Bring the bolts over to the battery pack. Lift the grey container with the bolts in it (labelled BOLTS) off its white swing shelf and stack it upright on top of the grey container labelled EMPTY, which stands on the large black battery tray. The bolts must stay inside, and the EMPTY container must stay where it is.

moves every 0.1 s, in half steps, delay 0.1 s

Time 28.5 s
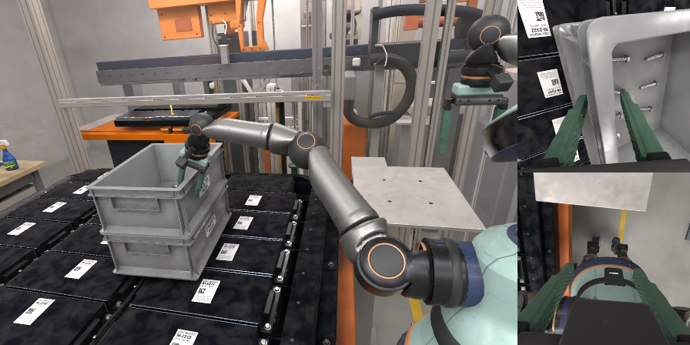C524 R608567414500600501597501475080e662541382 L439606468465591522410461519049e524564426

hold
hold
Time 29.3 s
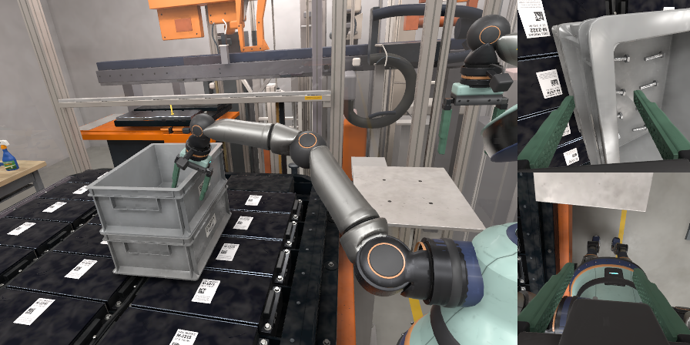C524 R608567414500600501597500475080e662541382 L439606468464591522410460519080e525564427

L517464483503500508500
L526450475502500512500e553464490
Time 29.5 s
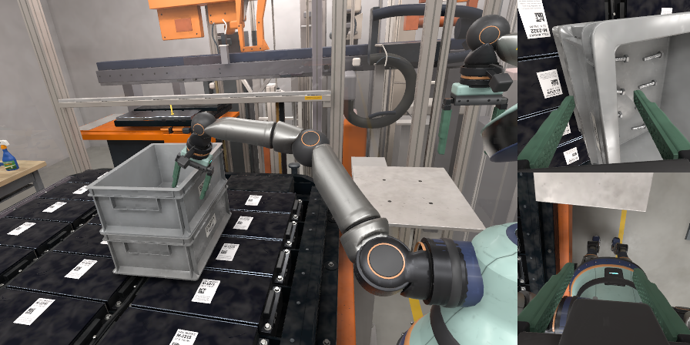C524 R608567414500600501597500475080e662541382 L440604467463590523411459519080e527562426

L535438467502500514500
L542434460503500516500
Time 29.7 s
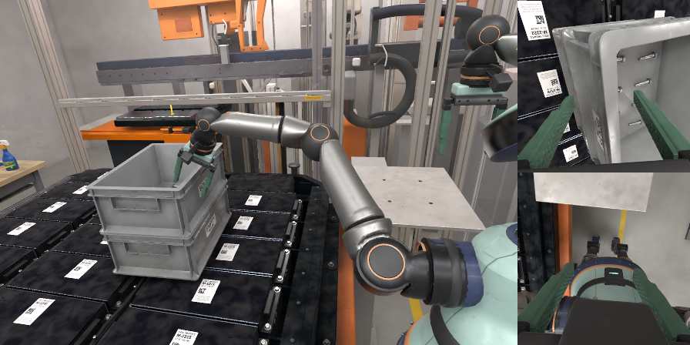C524 R608567414500600501597500475080e662541382 L443599465459588524413455518080e533558426

L555448456504500513500
L565468454506500511500
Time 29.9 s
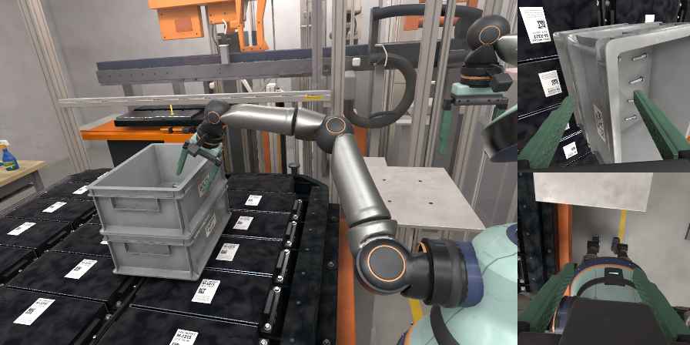C524 R608567414500600501597500475080e662542382 L447592460454585526416449518080e542554424

L562482458506500509500
L552488464505498505500
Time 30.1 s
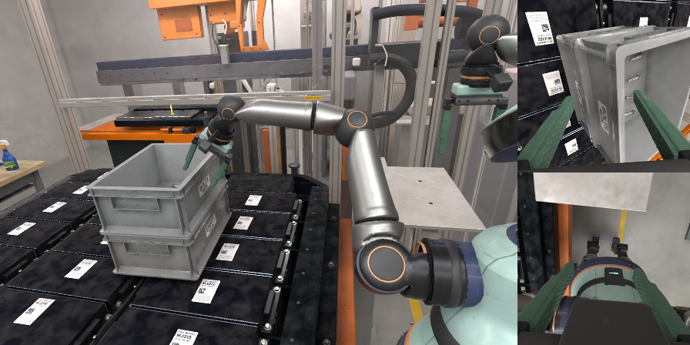C524 R608567414500600501597500475080e662542382 L454588455450582528418445516080e552551422

L536494473503498504500
L521498484500500502500
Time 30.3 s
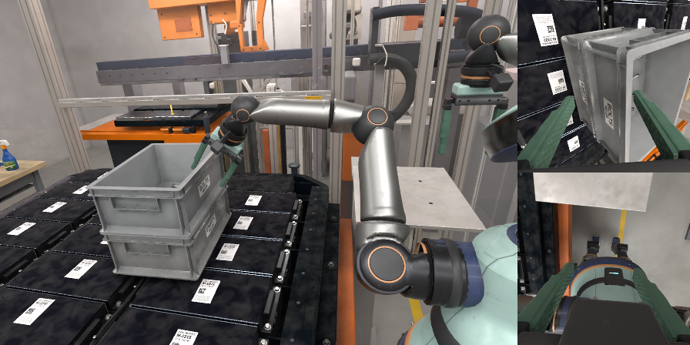C524 R608567414500600501597500475080e662542382 L460586451448580530420442515080e561550420

L509500494
hold
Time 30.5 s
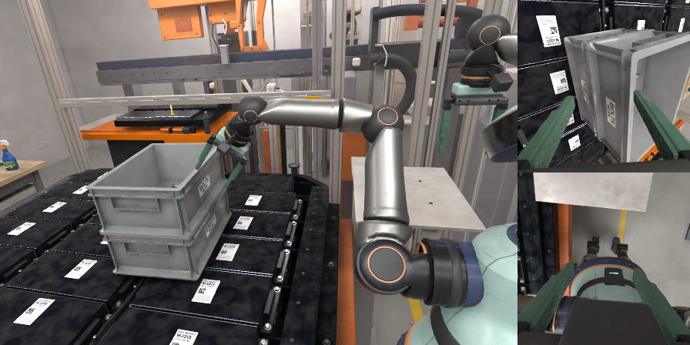C524 R608567414500600501597500475080e662542382 L463586449447579530420441514080e564549419

hold
hold
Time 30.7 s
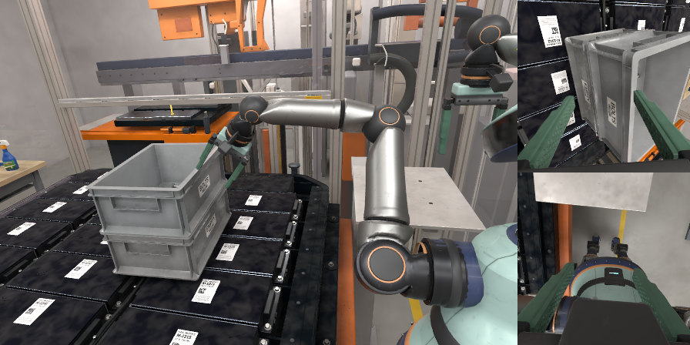C524 R608567414500600501597500475080e662541382 L463586449447579530420441515080e564549418

hold
hold
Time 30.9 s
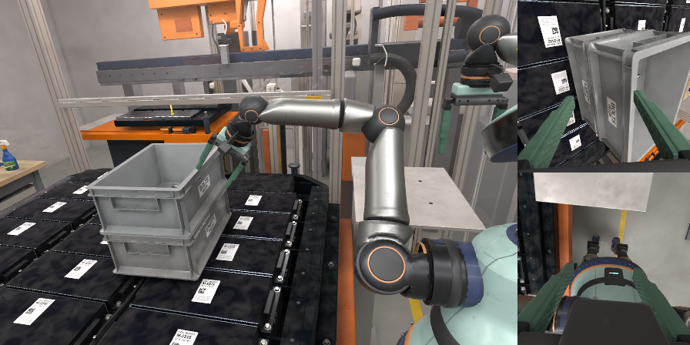C524 R608567414500600501597500475080e662541382 L463586449447580530420442515080e564549419

hold
hold
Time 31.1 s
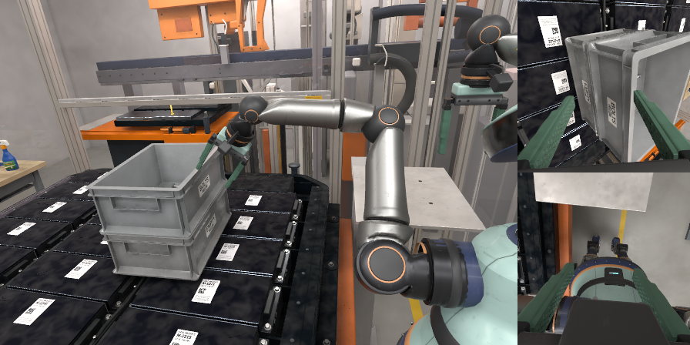C524 R608567414500600501597500475080e662541382 L463586449447580530420442515080e564549419

hold
hold
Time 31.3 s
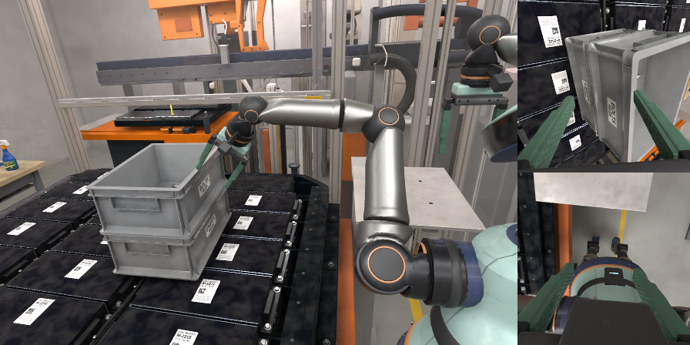C524 R608567414500600501597500475080e662541382 L463586449447580530420442515080e564549419

hold
hold
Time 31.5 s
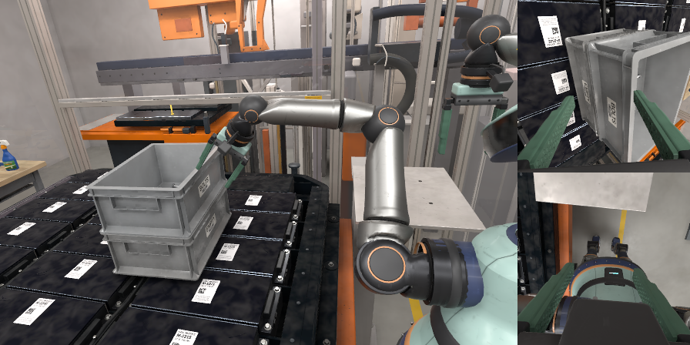C524 R608567414500600501597500475080e662541382 L463586449447580530420442515080e564549419

done
